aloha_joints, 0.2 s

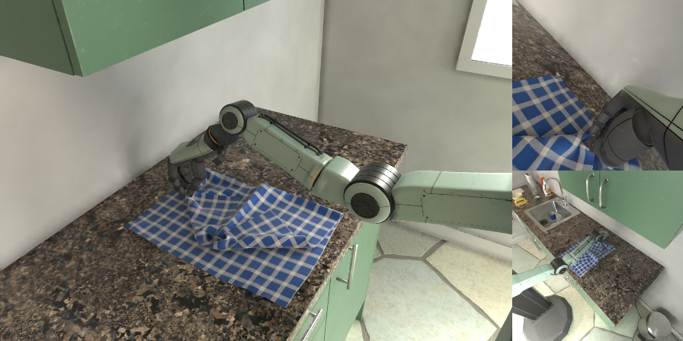R joints -88 65 45 14 -69 -19, 46 851 32, -3 10 -99, -29 95 10, 1, tips 21 50 146, 27 70 149, 5 71 149, -16 71 145. Torso joints 503. Camera -571 223 681, 68 46 -57, 54 -84 -3
[-1.533, 1.130, 0.785, 0.240, -1.207, -0.339, 0.01, 0.021, 0.050, 0.146, 0.027, 0.070, 0.149, 0.005, 0.071, 0.149, -0.016, 0.071, 0.145, 0.503]

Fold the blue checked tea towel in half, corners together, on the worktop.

[-1.533, 1.133, 0.782, 0.240, -1.206, -0.340, 0.18, 0.019, 0.033, 0.149, 0.027, 0.076, 0.150, 0.005, 0.077, 0.150, -0.016, 0.077, 0.145, 0.503]
